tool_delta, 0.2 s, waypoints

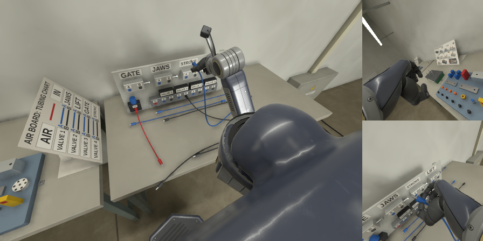R 59 322 562, -62 64 44, 59 1 81, 2, tips 19 34 106, 20 57 108, 6 45 62, -10 43 55, -22 42 50. L -607 310 -20, -56 82 14, 80 57 -19, 9, tips 18 -30 106, 18 -64 108, 7 -43 75, -10 -40 66, -22 -39 60. Base. Head -42 50. Camera 1514, 0 77 64, 100 0 0

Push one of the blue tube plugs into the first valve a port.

R479489551495492505498t501509495i501490494m500500501r500500501l501500500 L500500500500500500501t500500500i500500500m500500500r500500500l500501499 B500500500 E501500
